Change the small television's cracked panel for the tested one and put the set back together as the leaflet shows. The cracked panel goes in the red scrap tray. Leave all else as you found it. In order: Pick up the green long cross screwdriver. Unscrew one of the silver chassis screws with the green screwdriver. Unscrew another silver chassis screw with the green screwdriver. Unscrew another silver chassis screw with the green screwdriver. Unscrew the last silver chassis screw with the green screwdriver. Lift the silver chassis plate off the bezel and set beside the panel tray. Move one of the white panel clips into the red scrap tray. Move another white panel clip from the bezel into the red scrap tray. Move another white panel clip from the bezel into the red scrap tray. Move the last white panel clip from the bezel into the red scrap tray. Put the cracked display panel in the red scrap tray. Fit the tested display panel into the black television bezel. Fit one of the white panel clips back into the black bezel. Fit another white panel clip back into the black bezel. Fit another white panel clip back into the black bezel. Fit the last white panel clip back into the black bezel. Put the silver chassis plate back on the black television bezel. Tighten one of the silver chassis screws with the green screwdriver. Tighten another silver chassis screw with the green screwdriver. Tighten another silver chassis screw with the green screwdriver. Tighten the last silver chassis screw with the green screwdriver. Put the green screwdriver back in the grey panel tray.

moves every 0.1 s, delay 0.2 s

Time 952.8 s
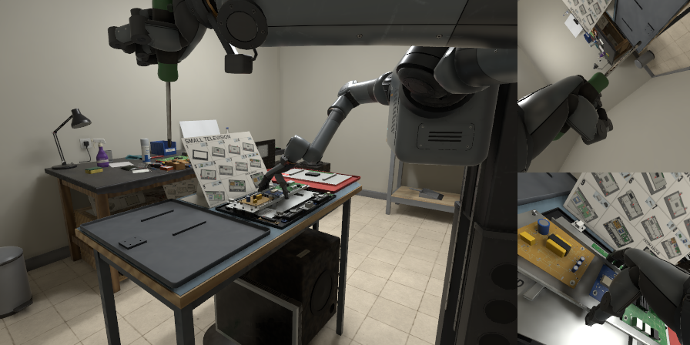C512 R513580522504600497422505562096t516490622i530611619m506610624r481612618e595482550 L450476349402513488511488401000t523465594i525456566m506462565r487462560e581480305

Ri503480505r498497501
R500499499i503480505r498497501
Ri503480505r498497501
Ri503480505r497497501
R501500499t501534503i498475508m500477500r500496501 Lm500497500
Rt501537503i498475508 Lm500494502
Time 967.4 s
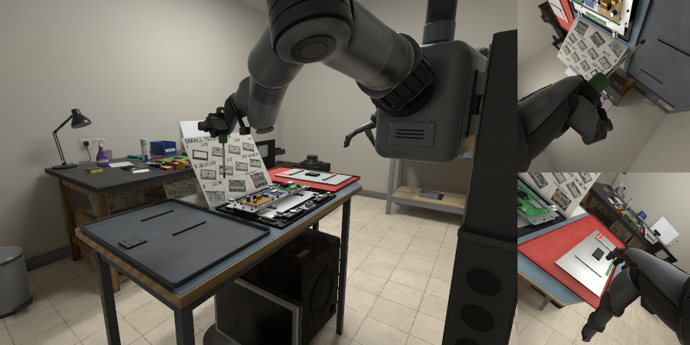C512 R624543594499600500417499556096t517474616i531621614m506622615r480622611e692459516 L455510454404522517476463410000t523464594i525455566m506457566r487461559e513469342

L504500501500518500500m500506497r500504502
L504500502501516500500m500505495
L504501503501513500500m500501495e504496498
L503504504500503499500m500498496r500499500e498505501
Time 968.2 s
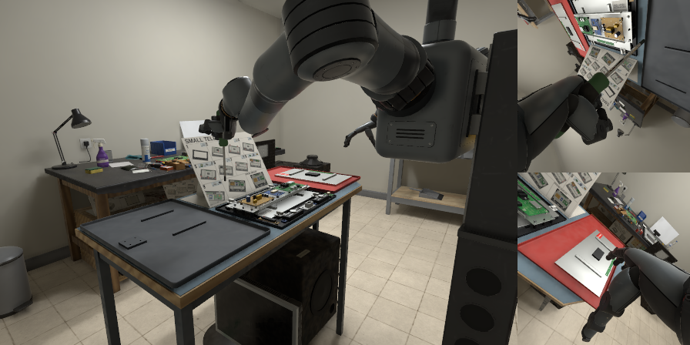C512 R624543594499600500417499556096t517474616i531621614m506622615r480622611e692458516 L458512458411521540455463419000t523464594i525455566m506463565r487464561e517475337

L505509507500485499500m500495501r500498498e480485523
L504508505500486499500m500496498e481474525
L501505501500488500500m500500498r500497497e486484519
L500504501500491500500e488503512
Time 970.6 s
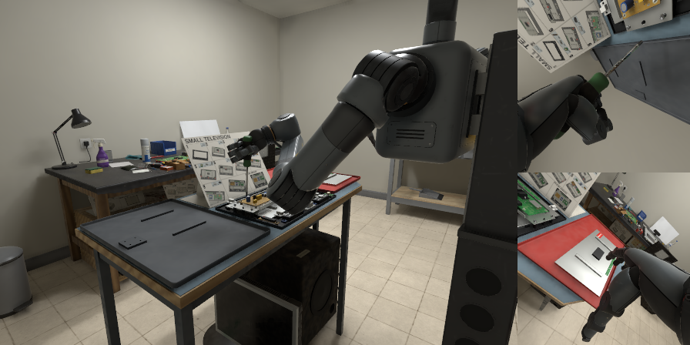C512 R624543594499600500417499556096t517474616i531621614m506622615r480622611e692459516 L475533466434521428563462432000t523464594i525456566m506463565r487463559e515541404

hold
Lm500496500r500499500
Lm500495501r500499499
L500500499m500494501r500498498
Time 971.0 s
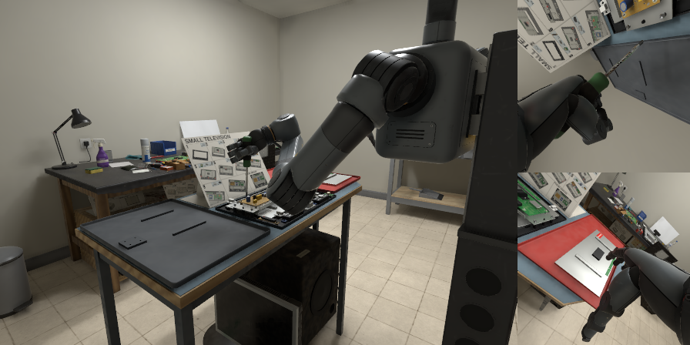C512 R624543594499600500417499556096t517474616i531621614m506622615r480622611e692459516 L475533466434521428563463432000t523464594i525456566m506463565r487463560e515541404

Lm500495500
Lm500497498r500499497
Lm500500496r500500497
hold
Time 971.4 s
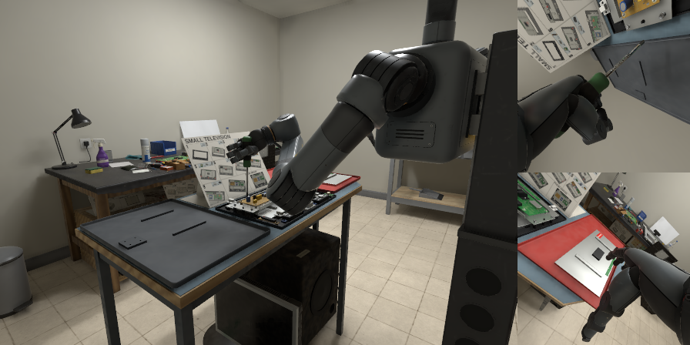C512 R624543594499600500417499556096t517474616i531621614m506622615r480622611e692459516 L475533466434521428562463431000t523464594i525455566m506457567r487462560e515541404

Lm500504498r500501500
Lm500506497r500501501
Lm500506497
Lm500505496r500500501
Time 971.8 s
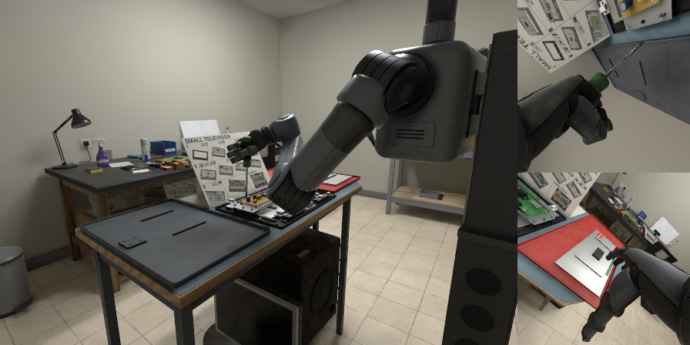C512 R624543594499600500417499556096t517474616i531621614m506622615r480622611e692459516 L475533466434521428562463431000t523464594i525456566m506458567r487463559e515541404

Lm500502495
Lm500499495
hold
hold
L500502502501503500500m500495500r500500499e503503498
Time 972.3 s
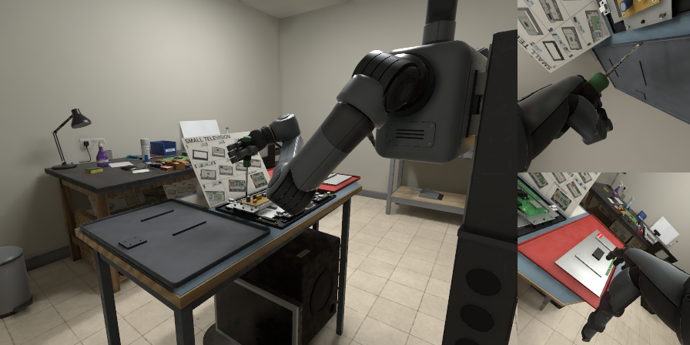C512 R624543594499600500417499556096t517474616i531621614m506622615r480622611e692459516 L475533466434521428562463431000t523464594i525456566m506463565r487463560e515541404

L499504504501506500500m500495501e507505494
L499505505500510499500m500494502r500499498e509507491
L499505507500512499500m500495500r500499497e506505488
L499506507500513500500m500497498e501502486
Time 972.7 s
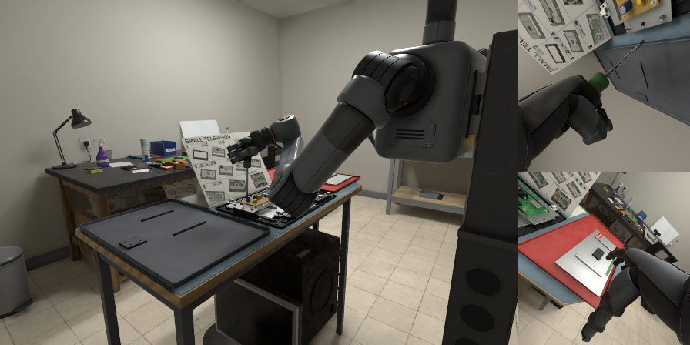C512 R624543594499600500417499556096t517474616i531621614m506622615r480622611e692459516 L474534467431521431559463429000t523464594i525455566m506460566r487462560e517542403

L499506507500513500500m500501497
L499506507500513499500
L500506507500514499500m500506497r500501500
L500505507500514500500m500506497r500501501
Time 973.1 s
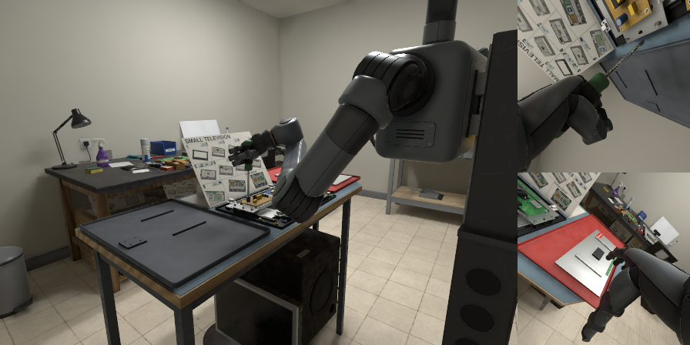C512 R624543594499600500417499556096t517474616i531621614m506622615r480622611e692459516 L473536471419521445545462419000t523464594i525455566m506456567r487462559e518543397

L500506507500513499500m500506497
L500506507500512499500m500505496r500500501
L499505506500511500500m500502495
L500504505500509500500m500498495r500499500
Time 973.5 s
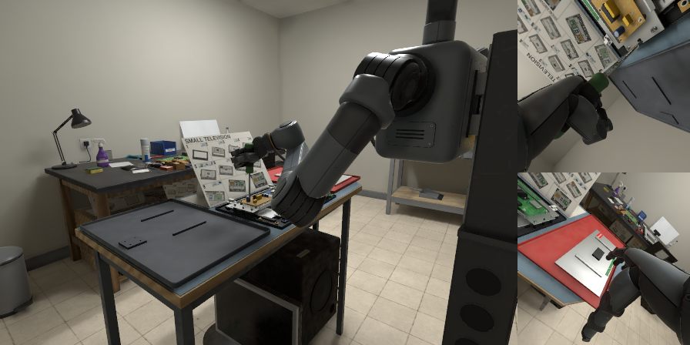C512 R624543594499600500417499556096t517474616i531621614m506622615r480622611e692459516 L473539475410522463527462412000t523464594i525456566m506462566r487463560e517542390

L501502503500506499500
L501501501500503499500m500495500
Lm500494502r500500499
Lm500494502r500501499
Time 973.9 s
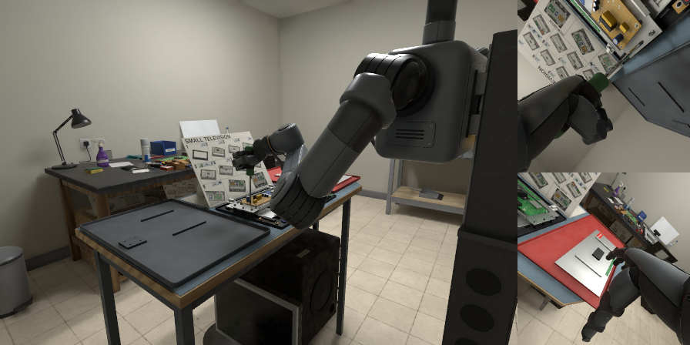C512 R624543594499600500417499556096t517474616i531621614m506622615r480622611e692459516 L473541477406523475515461409000t523464594i525456566m506463565r487462560e516541385

Lm500495500r500502498
Lm500498498e497497499
L500499500m500502498e483485497
Le469472496
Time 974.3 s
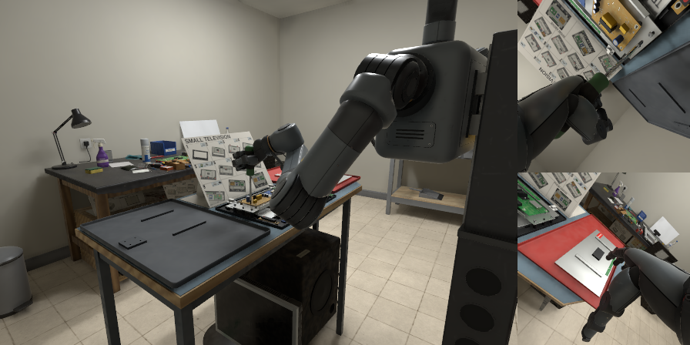C512 R624543594499600500417499556096t517474616i531621614m506622615r480622611e692459516 L473541478406523476514461409000t523464594i525456566m506456567r487463560e516541385

Lm500506497r500499500e465465497
Lm500506497r500498500e468463499
L500500500m500506497r500497501e471461501
Lm500504495e474461504
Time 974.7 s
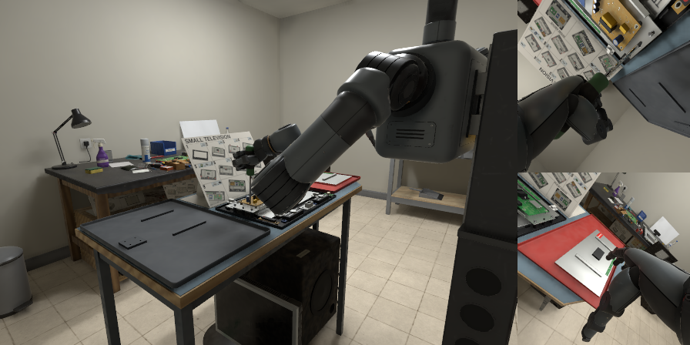C512 R624543594499600500417499556096t517474616i531621614m506622615r480622611e692459516 L473541478406522476514461409000t523464594i525456566m506458567r487463559e506531384

Lm500501495r500498500e477461505
Lm500498496r500500499e481462507
Le484462508
Le486463509
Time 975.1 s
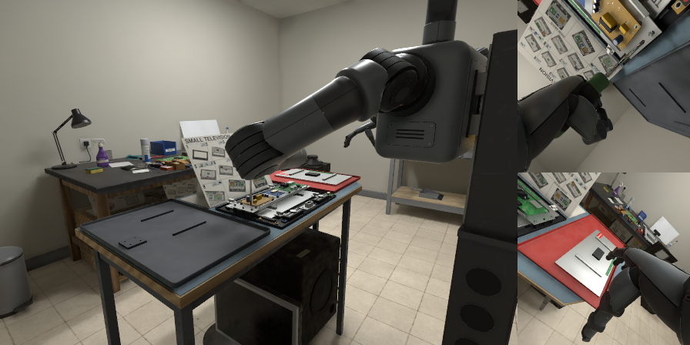C512 R624543594499600500417499556096t517474616i531621614m506622615r480622611e692459516 L473541478406522476514462409000t523464594i525456566m506463565r487461560e494514385

Le489464510
Le491465511
Le493465511
Le495467513
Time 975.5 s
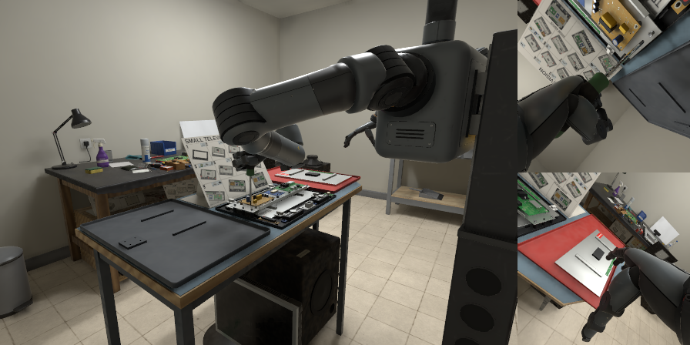C512 R624543594499600500417499556096t517474616i531621614m506622615r480622611e692458516 L473541478406522476514461409000t523464594i525456566m506463565r487462560e488498390

Le495457518
Re499499501 Lm500497500r500501500e498461517
Lm500495500e500467516
Lm500494501r500502499e502467517
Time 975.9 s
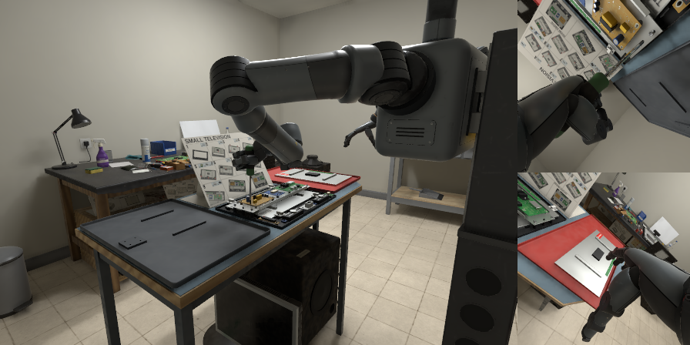C512 R624543594499600500417499556096t517474616i531621614m506622615r480622611e692458516 L472541478406522476514462409000t523464594i525456566m506462565r487462560e486483396

Lr500502499e504470517
Lm500496498
Lm500500496
hold
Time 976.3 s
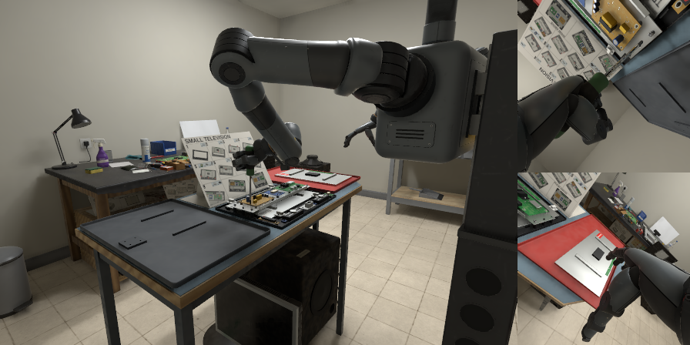C512 R624543594499600500417499556096t517474616i531621614m506622615r480622611e692458516 L473541478406522476514462409000t523464594i525456567m506457567r487463559e487469403

Lm500504498r500499500
Lm500506497r500498500
L500500500m500506497
L501502499m500506496r500498500
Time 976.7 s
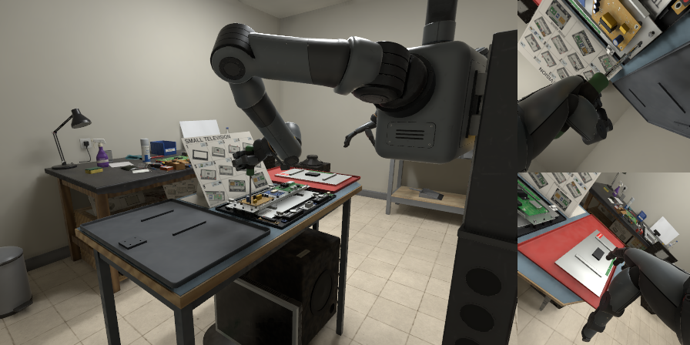C512 R624543594499600500417499556096t517474616i531621614m506622615r480622611e692459516 L473541478406523476514461409000t523464594i525456566m506457566r487463559e487468404

L501504498499501499500m500502495
L501504498m500499496
L501503498499500499500
L501504499
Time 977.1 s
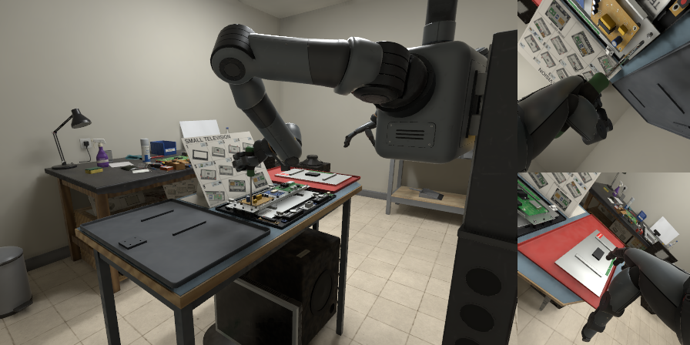C512 R624543594499600500417499556096t517474616i531621614m506622615r480622611e692459516 L473542477406523476514461409000t523464594i525456567m506463565r487462560e487469403

L501503499500500499500m500495500r500502500
Lm500494502r500503499
L500500499500500499500m500494502
L500500500m500495500r500503499
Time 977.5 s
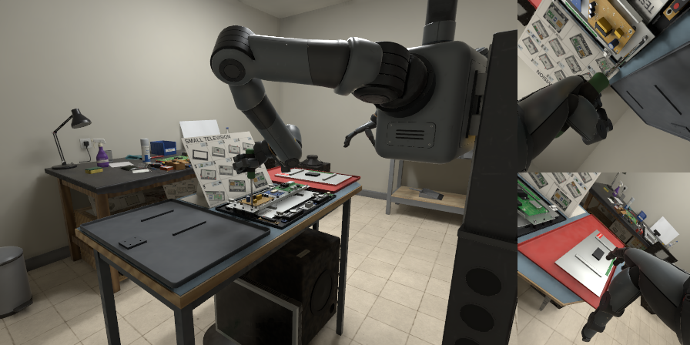C512 R624543594499600500417499556096t517474616i531621614m506622615r480622611e692459516 L473544477406524476513460409000t523464594i525456567m506462565r487462560e487470403

Lm500498498r500501499e501497503
Lm500502498r500500499
hold
Lm500506497r500498500
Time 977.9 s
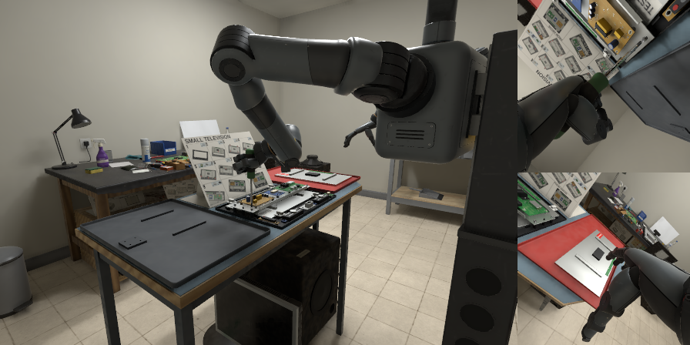C512 R624543594499600500417499556096t517474616i531621614m506622615r480622611e692459516 L473544477406524476513460409000t523464594i525456567m506456567r487464559e487469404

L500502499m500506497r500497501
L500503499500500501500m500506497r500496501
L500503499m500504495
L500502500m500501495r500498500
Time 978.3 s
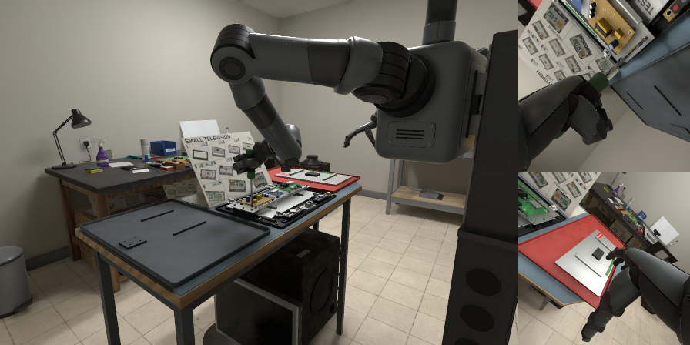C512 R624543594499600500417499556096t517474616i531621614m506622615r480622611e692459516 L473544477406524476513460409000t523464594i525456567m506461566r487462560e487469404

L500502500m500498495r500500499
hold
Lm500496500r500502499
L500500500m500495501r500504499
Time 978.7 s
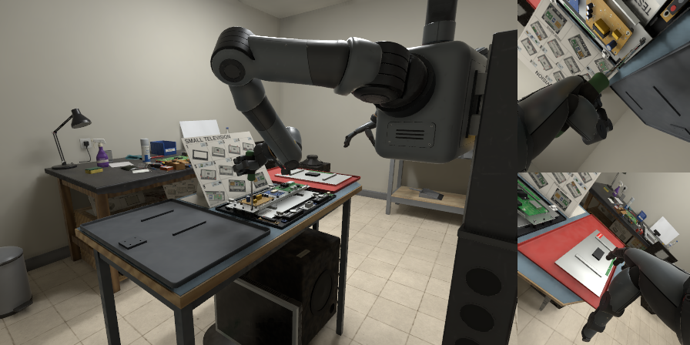C512 R624543594499600500417499556096t517474616i531621614m506622615r480622611e692459516 L473545477406523476513460409000t523464594i525456567m506463565r487460560e487470405

Lm500494502r500505499
Lm500495501
L500499500m500496498r500504499
L500497500m500501498
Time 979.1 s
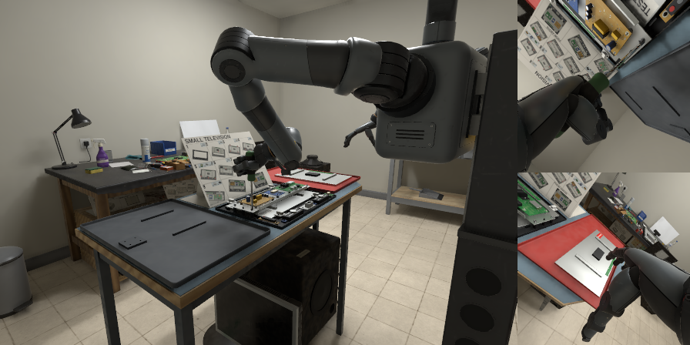C512 R624543594499600500417499556096t517474616i531621614m506622615r480622611e692459516 L473546477406523476513459410000t523464594i525456567m506459567r487462559e487470405

L500497502
L499498504m500506497r500495501
L499499505m500506497r500494502
L499501503m500506497
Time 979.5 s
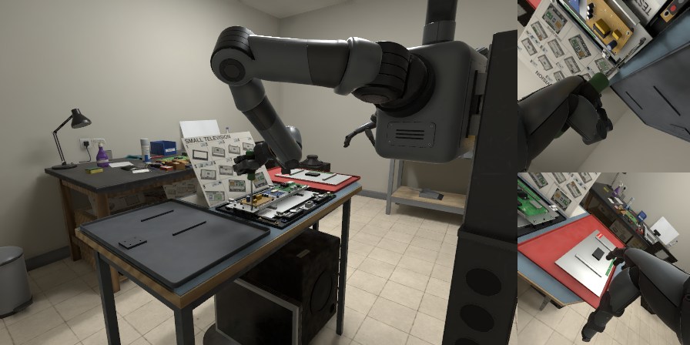C512 R624543594499600500417499556096t517474616i531621614m506622615r480622611e692459516 L473545477406523476513460409000t523464594i525456567m506457567r487466559e487470405

L500502501m500505495r500495501
L500503500m500502495r500497500
Lm500498495r500499499
hold
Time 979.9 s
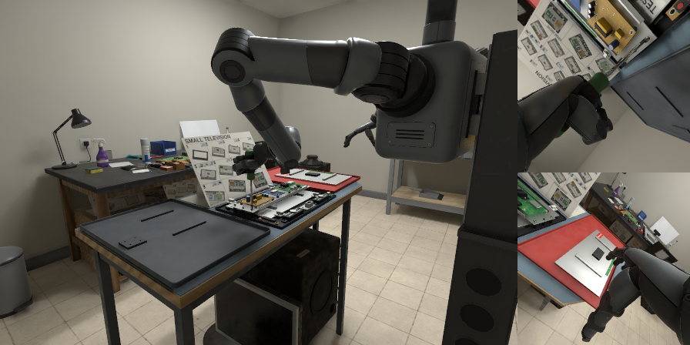C512 R624543594499600500417499556096t517474616i531621614m506622615r480622611e692459516 L473545478406523476513460409000t523464594i525456567m506463565r487460561e487470406

L501501499m500496500r500503499
Lm500495501r500505497
Lm500494502r500506497
L500501502500504500500m500495501r500506497
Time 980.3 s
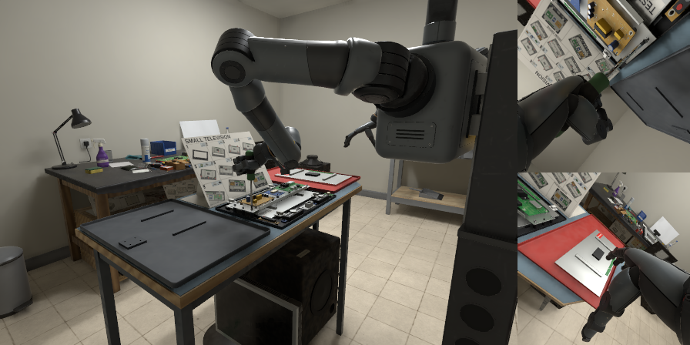C512 R624543594499600500417499556096t517474616i531621614m506622615r480622611e692459516 L473545478406523476513460409000t523465594i525456567m506462565r487461560e487470406

L500502505500511500500m500496498r500504497
L500502507500516500500m500501498r500502498
L500502507500519500500e500503477
L500502507501519501500m500506497r500495502
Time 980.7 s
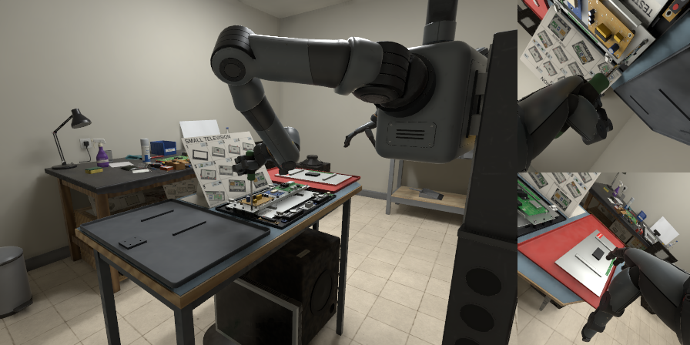C512 R624543594499600500417499556096t517474616i531621614m506622615r480622611e692459516 L473546480404524486503459409000t523465594i525456567m506456566r487465558e487470404

L500502507501519501500m500506497
L501502508500519501500m500506497r500494503e501504476
L502502507500519501500m500505495r500494502e502506475
L503502506500520501500m500502495r500495501e503502479
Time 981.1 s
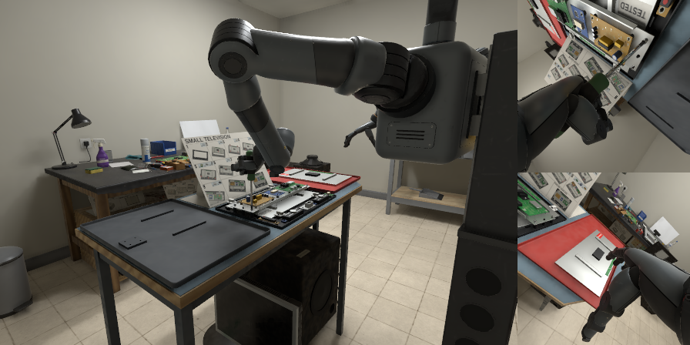C512 R624543594499600500417499556096t517474616i531621614m506622615r480622611e692459516 L473546485404524514477460411000t523465594i525456567m506461566r487462560e487469394

L504502506500520501500m500498495r500497500
L504503506500520501500
L504503505500520500500m500496500r500503499
L505503505500520500500m500495500r500505497
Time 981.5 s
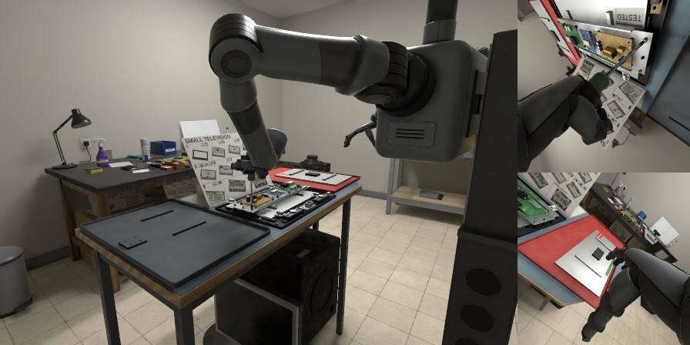C512 R624543594499600500417499556096t517474616i531621614m506622615r480622611e692458516 L475545489412524540453460421000t523464594i525455567m506463565r487460560e488470385

L506502505500520501500m500494501r500506497
L506501505500518501500m500495500r500505496e502504491
L505501504500514500500m500496498r500503497e501502495
L504501503500512500500m500500496r500500498e500498499
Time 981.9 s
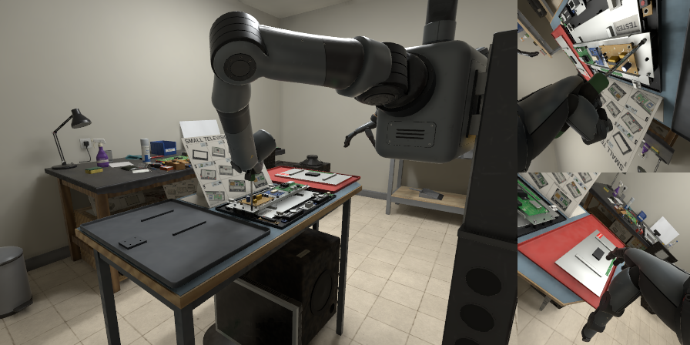C512 R624543594499600500417499556096t517474616i531621614m506622615r480622611e692458516 L479546493427523564433460438000t523465594i525456567m506458567r487464559e489471378

Re501501500 L504501503500511500500e499490506
L504502504500513500500m500504498r500497501e499478518
L505502504500516500500m500506497r500495502e500471525
L506502503500518500500m500507497r500494502
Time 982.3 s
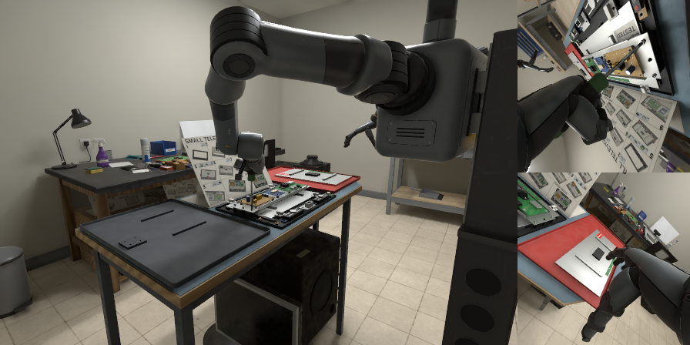C512 R624543594499600500417499556096t517474616i531621614m506622615r480622611e692458516 L481546495440523576423460451000t523465594i525456566m506457566r487465558e489470378

L506503502500518500500m500506496r500494503
L503503500499513501500m500503496r500495502
Lm500500495r500496501
hold
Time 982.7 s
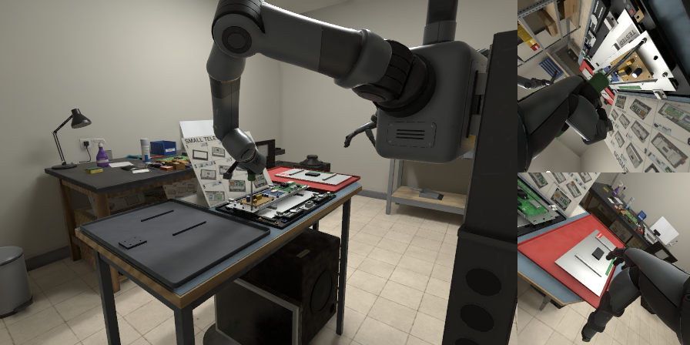C512 R625543594499600500417499556096t517474616i531621614m506622615r480622611e693459516 L485546497461523589413460472000t523465594i525455567m506463565r487462560e490458389

hold
R498500500 L502502499501506500500m500495500r500502498
L505501501501512500500m500494501r500503497
L507502501500516501500m500494502r500504496
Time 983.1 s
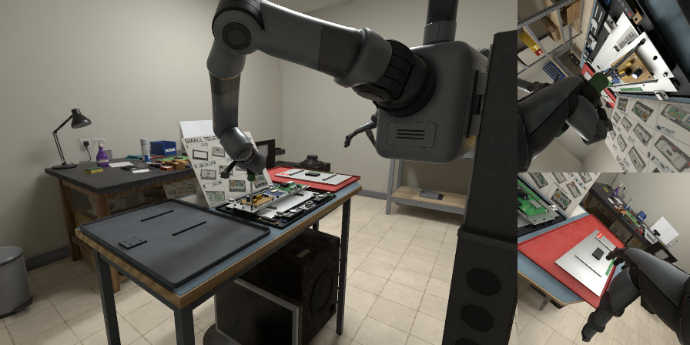C512 R625543594499600500417499556096t517474616i531621614m506622615r480622611e693459516 L486546497464524590412460475000t523464594i525455567m506463565r487461560e490457391

R501500500 L509502501500519501500m500495500r500504495
L511502500501520500500m500497498r500502496
L510501499501520500500m500502497r500500497
R499500500 L509501498501520500500
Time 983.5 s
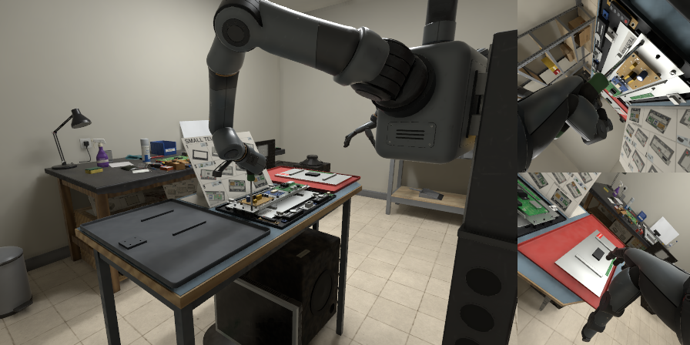C512 R624543594499600500417499556096t517474616i531621614m506622615r480622611e693459516 L490546497487524596409459498000t523465594i525456567m506456567r487464559e490454397

L509501498502520499500m500506497r500497501
L510501497501520499500m500506497r500495502
L510501497501520499500m500506497r500494502
L509501496501519500500m500505496r500494502
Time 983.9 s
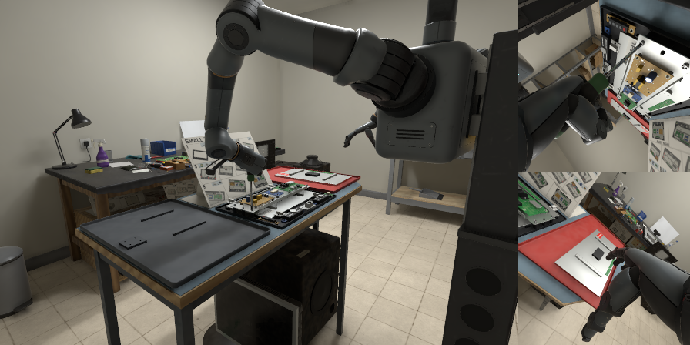C512 R624543594499600500417499556096t517474616i531621614m506622615r480622611e693459516 L495546497516524596412460525000t523465594i525456567m506459567r487464559e490455405

L507501494501519500500m500502495
L506502493501520500500m500499495r500497501
L506502494501520500500e504506525
L506502493501520500500m500496500r500502499e507504529
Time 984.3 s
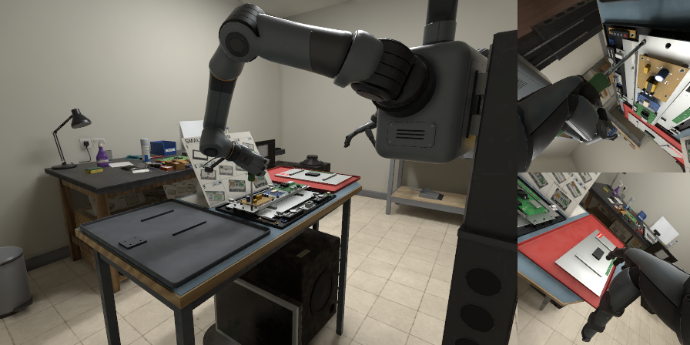C512 R625543594499600500417499556096t517474616i531621614m506622615r480622611e693459516 L500546495543524587423460549000t523465594i525455567m506463565r487461560e491457413

L506502493501520499500m500495501r500504498e509504530
L505502492501520499500m500494501r500505497e510505530
L505501493501520499500m500495500r500505496e512505530
L504501493500518499500m500497497e512505526
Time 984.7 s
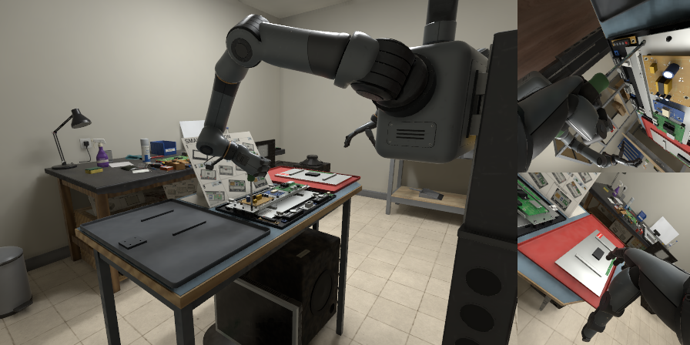C512 R624543594499600500417499556096t517474616i531621614m506622615r480622611e693459516 L504546491567524571441460570000t523465594i525456567m506460566r487463560e493458424

L504500494500514499500m500500495r500501498e510505521
L503500496501508498500e506504512
L502500498501503498500m500505497r500497502e502503504
Lm500507497r500495502
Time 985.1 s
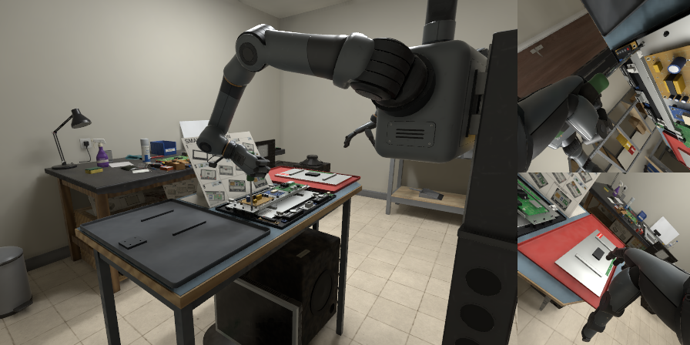C512 R624543594499600500417499556096t517474616i531621614m506622615r480622611e693459516 L506546488581525553459459582000t523465594i525456567m506456567r487464559e498459435

Lr500494502
Lm500505496r500494502
L499500501m500502495r500496501
L499499501500499500500m500499495r500498500
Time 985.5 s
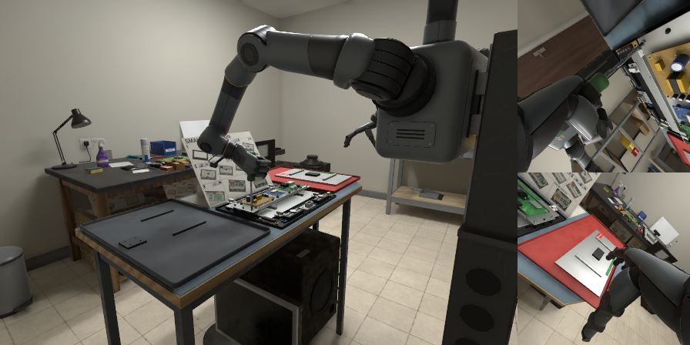C512 R624543594499600500417499556096t517474616i531621614m506622615r480622611e693459516 L507546487582524552460460582000t523465594i525455567m506462566r487461560e499460436

L499497501500498500500
L499495501501498500500m500497500r500502499
L499494501501497500500m500495501r500504498
L499495503500491500500m500495501r500505497
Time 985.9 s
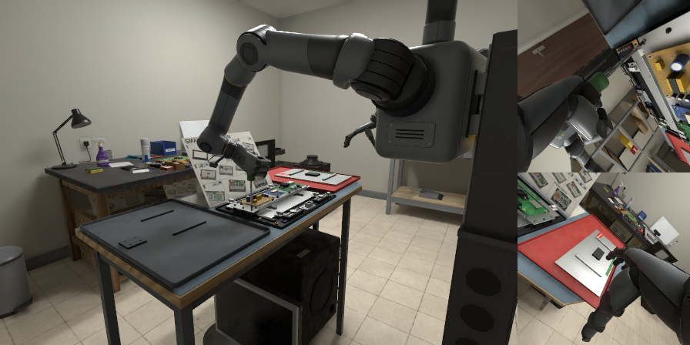C512 R624543594499600500417499556096t517474616i531621614m506622615r480622611e693459516 L506545488581524554458460581000t523465594i525455567m506462565r487461560e499459436

L497497506500485500500m500495500r500505496
L495498507500482500500m500497498
L494499506500481500500m500499496r500502497
L494500506500481501500
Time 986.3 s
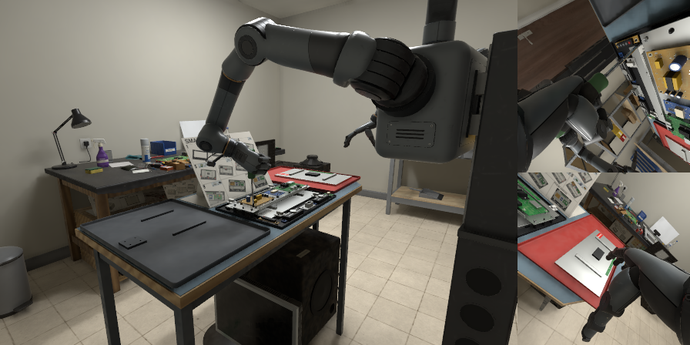C512 R624543594499600500417499556096t517474616i531621614m506622615r480622611e693459516 L505543491571523566445460573000t523465594i525456567m506457567r487464559e498456432

L494500505500481501500m500504498r500497501
L493500505500481500500m500506496r500495502
L492499505500482500500m500507497r500494502e495494481
L492500504500482500500m500505496r500495501e495494479
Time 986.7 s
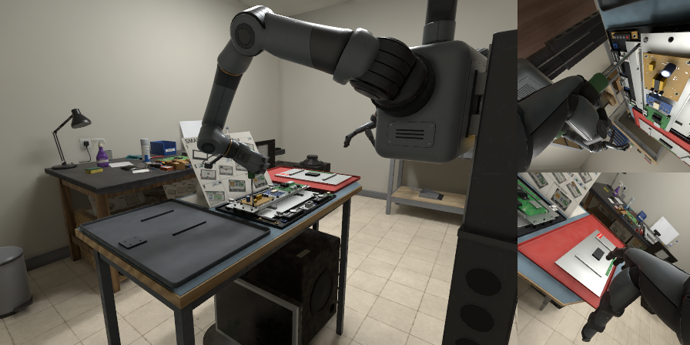C512 R624543594499600500417499556096t517474616i531621614m506622615r480622611e693459516 L501543494549523584427459554000t523465594i525456567m506458567r487463559e496452426

L492500504500481500500m500502495r500497500e497494481
L492499504500481500500m500499495r500500499e497495479
L492499504499481500500e495498473
L492499502499481500500e493501469
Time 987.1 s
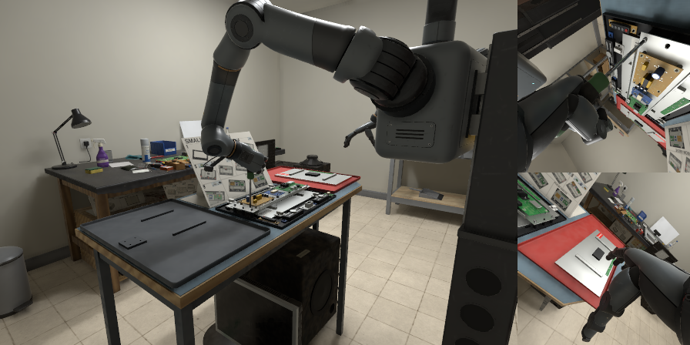C512 R624543594499600500417499556096t517474616i531621614m506622615r480622611e693459516 L496544496524523594414459531000t523465594i525456567m506463565r487460561e495450418

L492499500500482500500m500495500r500503498e495501472
L491499500500482500500m500495501r500505497e498500477
L491500500500482500500m500494502r500506497e498503477
L491499500500481500500m500495500r500505497e497506474
